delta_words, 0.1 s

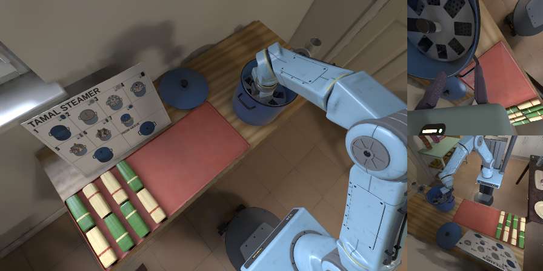R 261 588 389, 20 98 5, 21 1 -98, 55. Base. Camera 1655, 8 93 37, 100 -8 0

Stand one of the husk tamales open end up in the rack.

R left 21 up 3 near 32 ccw 8 B500500500
